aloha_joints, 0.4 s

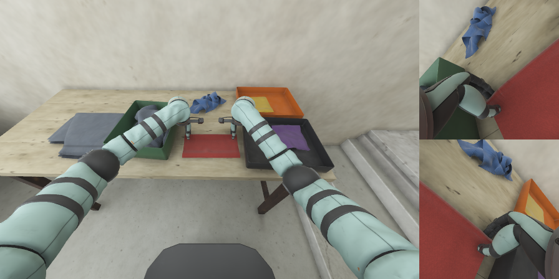R joints 59 15 -21 69 54 -109 71, 623 -115 817, -26 2 -97, 96 -10 -26, 22, tips 12 22 104, 18 56 106, 4 57 106. L joints 67 26 -45 69 70 -99 81, 620 103 817, -26 -2 -97, -96 -10 26, 24, tips 13 -21 104, 18 -57 105, 3 -57 105. Torso joints 206. Base. Head 0 40. Camera 166 0 1326, 64 0 -77, 0 -100 0
[1.174, 0.462, -0.788, 1.204, 1.223, -1.728, 1.407, 0.29, 0.013, -0.021, 0.104, 0.018, -0.057, 0.105, 0.003, -0.057, 0.105, 1.032, 0.265, -0.374, 1.199, 0.945, -1.904, 1.238, 0.28, 0.012, 0.022, 0.104, 0.018, 0.056, 0.106, 0.004, 0.057, 0.106, 0.206, 0.000, 0.000, 0.000, 0.000, 0.699]

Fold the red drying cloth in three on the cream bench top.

[1.165, 0.466, -0.786, 1.217, 1.223, -1.729, 1.419, 0.17, 0.013, -0.026, 0.104, 0.018, -0.053, 0.105, 0.003, -0.054, 0.105, 1.017, 0.269, -0.368, 1.226, 0.955, -1.918, 1.240, 0.23, 0.013, 0.024, 0.104, 0.018, 0.053, 0.105, 0.004, 0.055, 0.105, 0.206, 0.000, 0.000, 0.000, -0.001, 0.699]
